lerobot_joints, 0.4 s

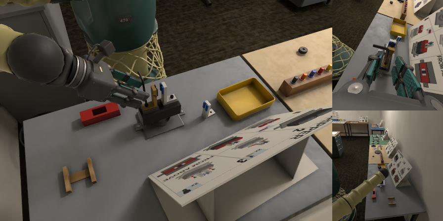R joints 120 48 70 106 -37 -56 -52, 693 -52 159, -7 69 -72, 100 10 0, 34. Torso joints 464. Camera 1069 -88 601, -55 17 -81, 30 96 0
{"j1.pos": 119.8, "j2.pos": 47.7, "j3.pos": 69.8, "j4.pos": 106.3, "j5.pos": -37.0, "j6.pos": -55.8, "j7.pos": -52.5, "grip.pos": 30, "t1.pos": 463.6}

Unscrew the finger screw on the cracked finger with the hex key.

{"j1.pos": 121.6, "j2.pos": 48.4, "j3.pos": 69.3, "j4.pos": 106.0, "j5.pos": -36.8, "j6.pos": -57.1, "j7.pos": -50.9, "grip.pos": 30, "t1.pos": 463.6}
